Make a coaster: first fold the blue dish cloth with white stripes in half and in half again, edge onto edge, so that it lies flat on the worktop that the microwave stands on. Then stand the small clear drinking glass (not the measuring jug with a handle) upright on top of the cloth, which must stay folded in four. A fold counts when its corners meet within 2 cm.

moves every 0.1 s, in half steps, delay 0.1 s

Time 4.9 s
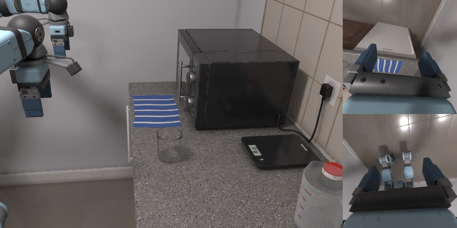C529 R421593426500600500514500401094e392561331 L400598543500600500486500599094e323566606

hold
R500506500 L500506500
R500518500e500518500 L500518500e500518500
R500536500e500536500 L500534500e500536500
R502548501e500546500 L500548500e500544500
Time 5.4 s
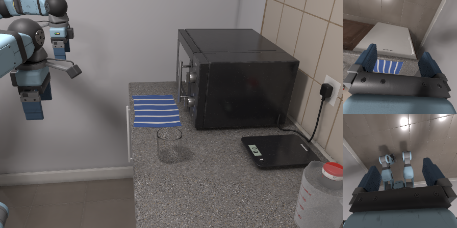C529 R421596426500600500514500401094e392563331 L400601543500600500486500599094e322567606

R502552501e501546498 L502552501e500546500
R500544500e500542500 L500544500e500542500
R498538499e500540500 L500540500e500540500
R498532499e500538500 L500534500e500538500
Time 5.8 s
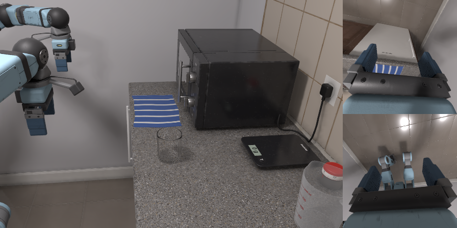C529 R421607426500600500514500401094e392573331 L400612543500600500486500599094e322577606

R500522500e499528502 L500520500e501528498
hold
hold
R500498500
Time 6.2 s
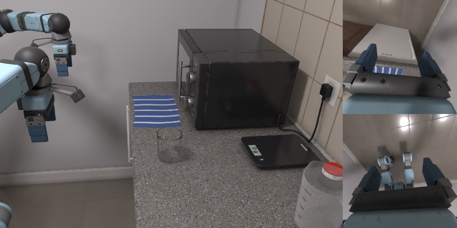C529 R421611426500600500514500401094e392579331 L400615543500600500486500599094e322583606

hold
hold
L526508498499466497460
L552512496496432495460
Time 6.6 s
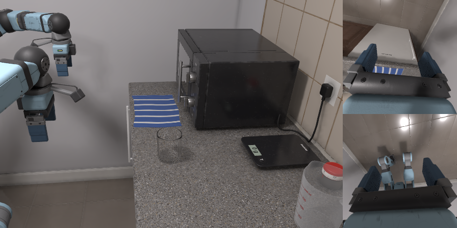C529 R421611426500600500514500401094e392579331 L400616543500600500482500598094e322583606

L565516496496416495460
L572518497497410494464e538498479
L574520497495406493500e540494476
L573518496495404493500e541494474
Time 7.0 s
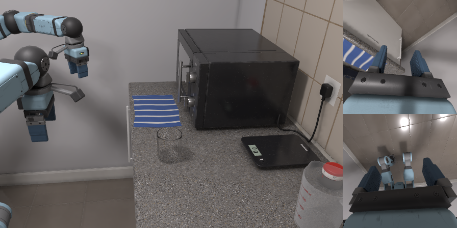C529 R422611426500600500514500401094e392579331 L415619542505600498425505566047e331583601

L574518497495404493500
L576518497496406491500
L578520498495406493500
L579520497490406493500
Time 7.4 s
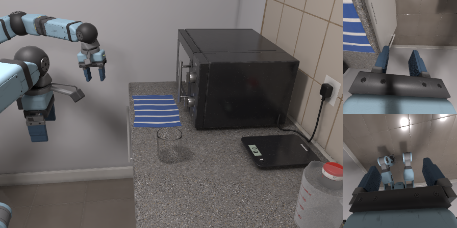C529 R421611426500600500514500401094e392579331 L432623541511599500401511498046e341583594

L584520495488406489500e547500459
L586520496486406488500
L586520496486406488500
L589520495485406490500
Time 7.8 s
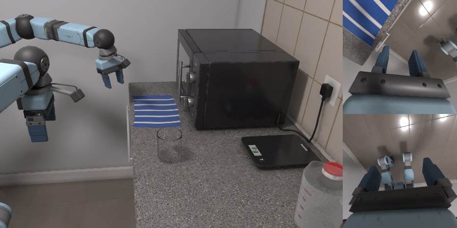C529 R421611426500600500514500401094e392579331 L451628540517599500428513431046e351584585

L588520497485408490500
L583522497486408488500
L576522497486410488500
L571524499488420489500
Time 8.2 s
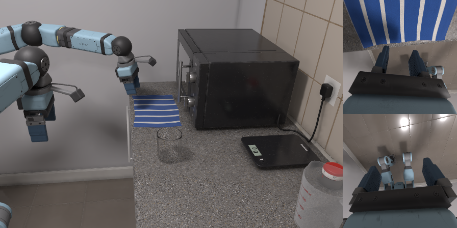C529 R421611426500600500514500401094e392579331 L470633539523597503492505400046e363587571

L571536504493452492500
L571544506
L558542506
L538532505
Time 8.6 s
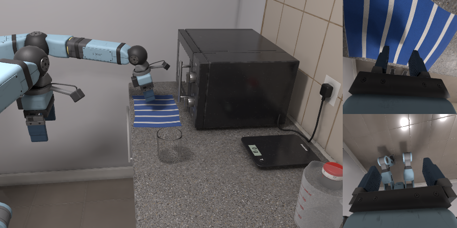C529 R422611426500600500514500401094e392579331 L485641539525597505522500403046e373594554

L519516503
hold
hold
L500498500500500500500
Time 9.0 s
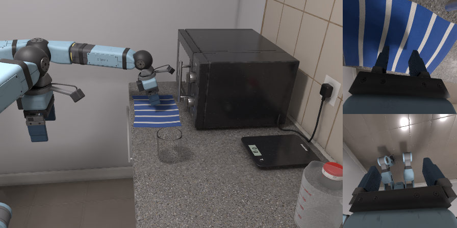C529 R421611426500600500514500401094e392579331 L488644539526597506522500402046e377597545

L500500500
L500504500
L502518501
L502532501
L503534499
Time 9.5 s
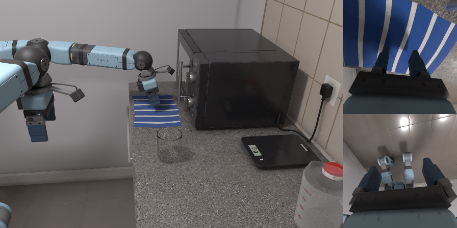C529 R421611426500600500514500401094e392579331 L489646539526597506522500402046e377598544

L503528499502500501500
L500520500
L500512500
hold
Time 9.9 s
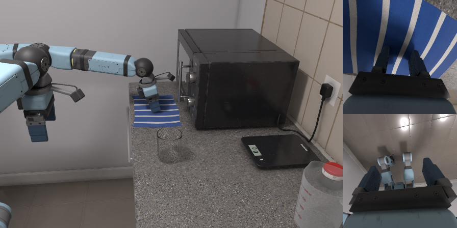C529 R421611426500600500514500401094e392579331 L489652539525597506522501402046e378601543

L500502500
hold
hold
L493504492497500505500
L484506483495500513500
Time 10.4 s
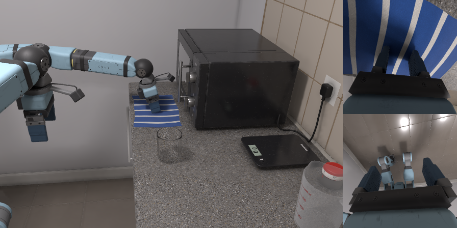C529 R421611426500600500514500401094e392579331 L489653539525597506522500402046e378602542

L482506479496502516500
L480506478495502518500
L481508481495500518500
L483508482495500518500
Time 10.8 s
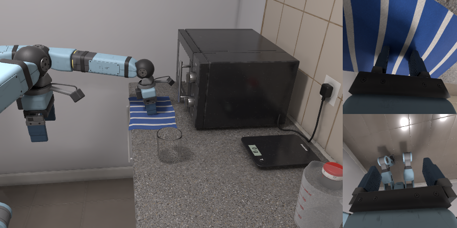C529 R421611426500600500514500401094e392579331 L484653535512599502521500402046e379602539

L483508482495502518500
L484508483496502516500
hold
L497506496
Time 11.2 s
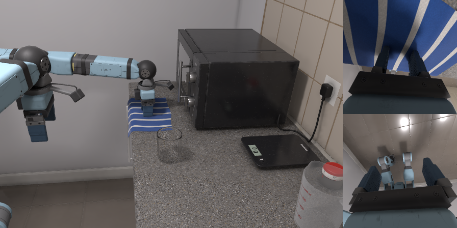C529 R421611426500600500514500401094e392579331 L481654531501600500520500402046e381603530

hold
hold
L500504500499500502497
L500506500
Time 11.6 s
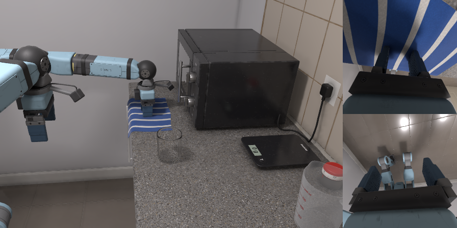C529 R421611426500600500514500401094e392579331 L481654531500600500520500402046e381603529

hold
R500500500 L500506500500500500497
hold
L500508500500500500497
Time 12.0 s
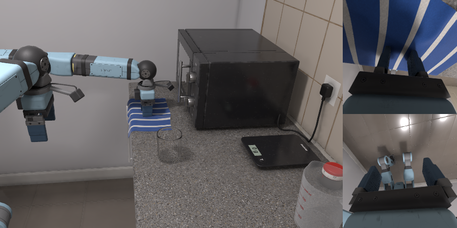C529 R421611426500600500514500401094e392579331 L481654531500600500520500402040e381603527

hold
L502506501500500500497
hold
L500506500500498500497
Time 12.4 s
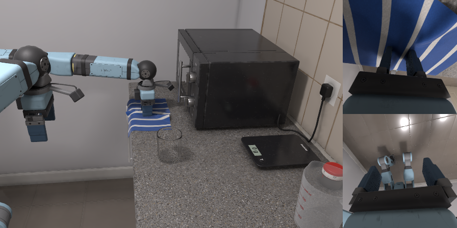C529 R421611426500600500514500401094e392579331 L481654531500600500520500402034e381603528

hold
L501508503500500500497
hold
L500506500499500502497
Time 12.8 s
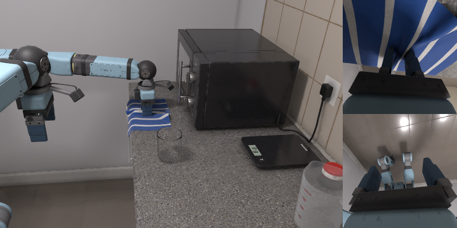C529 R421611426500600500514500401094e392579331 L481654531500600500521500402028e381603528

hold
L500508500500500500497
hold
L502506501500500500497
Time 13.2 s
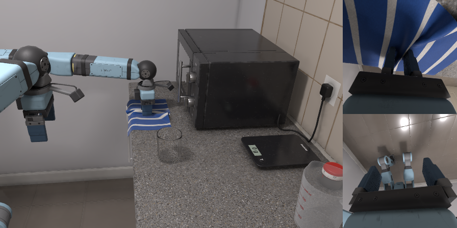C529 R421611426500600500514500401094e392579331 L481654531500600500521500402023e381603528

hold
L500506500500500500497
hold
L501506503500500500497
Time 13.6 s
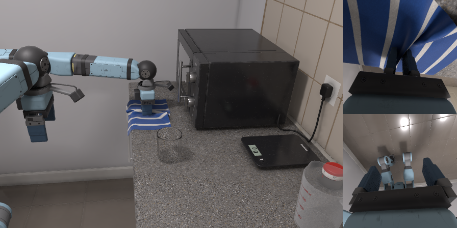C529 R421611426500600500514500401094e392579331 L481654531500600500521500402017e381603528

hold
L500506500500500500497
hold
L499508502500500500497
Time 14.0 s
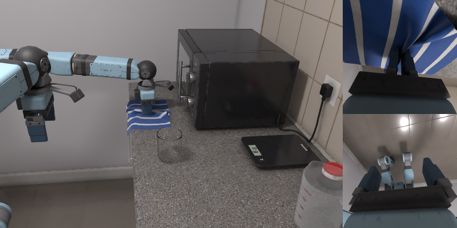C529 R421611426500600500514500401094e392579331 L481654531500600500521500402011e381603529

hold
L502506501499500502497
hold
hold
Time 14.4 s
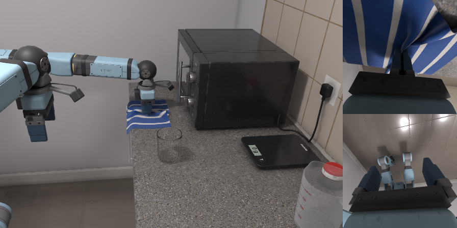C529 R421611426500600500514500401094e392579331 L481654531500600500520500402002e381603527

L500508500
hold
hold
L502502501
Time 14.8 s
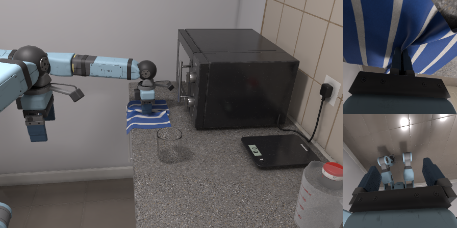C529 R421611426500600500514500401094e392579331 L481654531500600500520500402002e381603526

hold
hold
L500502500
L500502500500500500540
L500502500500500500540
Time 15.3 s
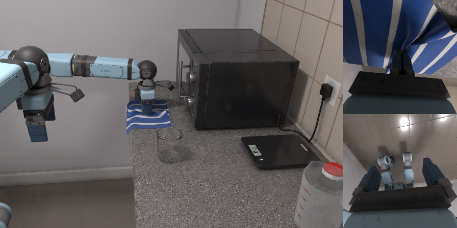C529 R421611426500600500514500401094e392579331 L481654531500600500520500402002e381604525

L500502500500500500538
hold
hold
hold
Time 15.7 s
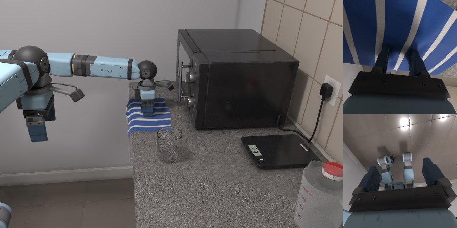C529 R421611426500600500514500401094e392579331 L481654531500600500520500402046e381603526

L500502500500500500507
hold
hold
hold
L500500500
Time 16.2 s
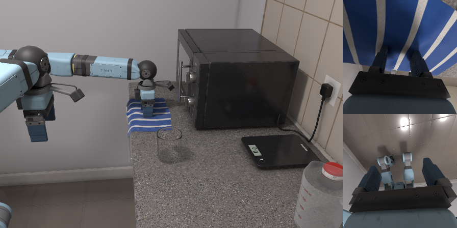C529 R421611426500600500514500401094e392579331 L481654531500600500520500402052e381603526

L500496500
L500492500
hold
hold
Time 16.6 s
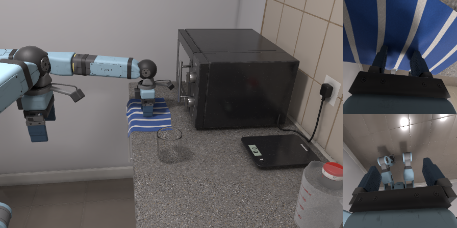C529 R421611426500600500514500401094e392579331 L481653531500600500520500402053e381603527

hold
L492492516500504500493
L481486535498506499500
L467490562498504499500
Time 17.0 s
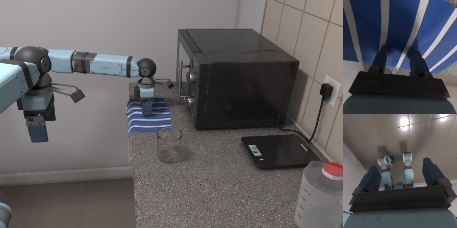C529 R422611425500600500514500401094e392579331 L480652534500600500519500402046e380602532

R499500502 L461498572
L471508555
L486516526
L495518509
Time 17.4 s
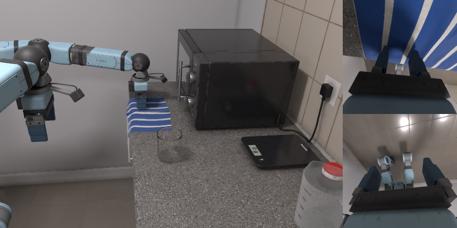C529 R421611426500600500514500401094e392579331 L473652546500600500517500402046e374600553

R501500498 L499512506
L500506509
L497504514
L498504517
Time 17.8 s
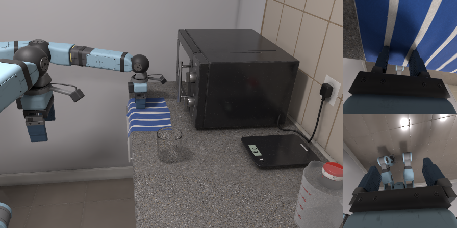C529 R421611426500600500514500401094e392579331 L473654548500600500518500402046e373601554

L499504515
L500494509
L504484497
L518484471
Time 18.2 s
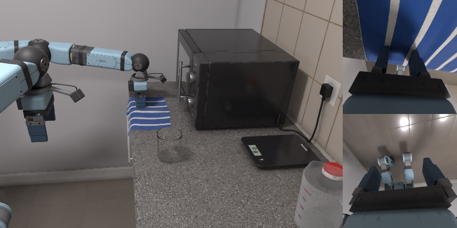C529 R421611426500600500514500401094e392579331 L473653550500600500517500402046e373601555

L529490441
L536498424
L533504429
L518504458
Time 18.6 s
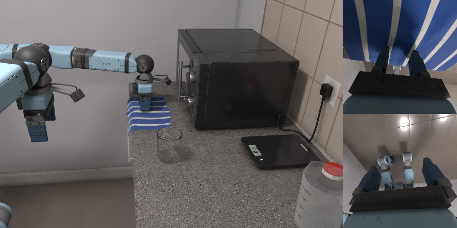C529 R421611426500600500514500401094e392579331 L479651537500600499517499402046e378601541

L505502487
hold
R499500502
L501502498500502500500
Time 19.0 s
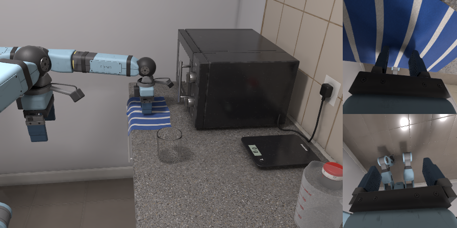C529 R421611426500600500514500401094e392579331 L480652534500600499517499402046e380602532

L502506501501504498500
L500512504501506498500
L500512504
L500510500502502501500
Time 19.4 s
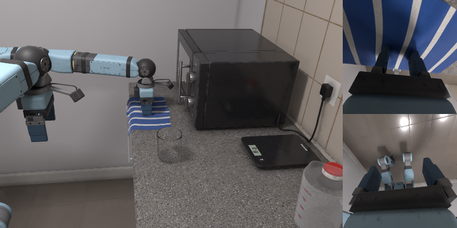C529 R421611426500600500514500401094e392579331 L480653534501600500514500401046e380602534

hold
hold
hold
L500504500500500500497
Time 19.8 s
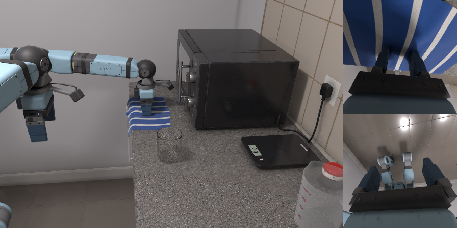C529 R421611426500600500514500401094e392579331 L480654534500600501514500401046e380603533

hold
hold
L499504502500500500497
hold
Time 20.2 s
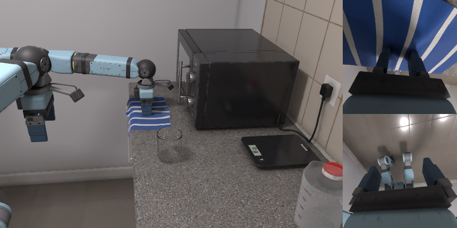C529 R421611426500600500514500401094e392579331 L480654534501600500514500401040e380603533

L502504501500500500497
hold
L500504500500500500497
hold
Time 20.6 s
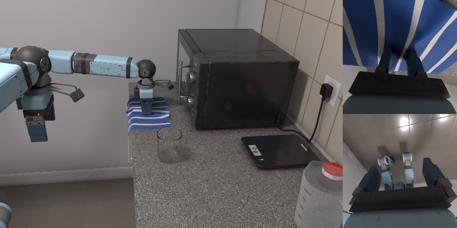C529 R421611426500600500514500401094e392579331 L480654534501600500514500401034e380603533

L499504502500500500497
hold
L500504500500500500497
hold
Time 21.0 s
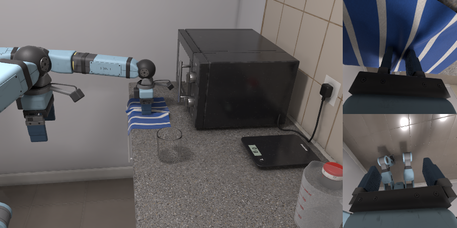C529 R421611426500600500514500401094e392579331 L480654534501600500513500401028e380603534

L501504503499500502497
hold
L500504500502500501497
L500504500
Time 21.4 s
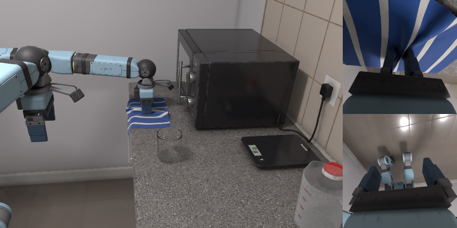C529 R421611426500600500514500401094e392579331 L480654534500600500514500401022e380603532

L500504500500500500497
hold
L500504500500500500497
hold
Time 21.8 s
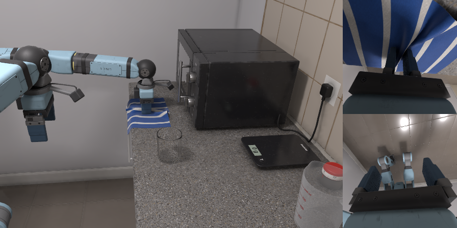C529 R421611426500600500514500401094e392579331 L480654534500600500513500401016e380603532

L502504501500500500497
hold
L500504500500500500497
hold
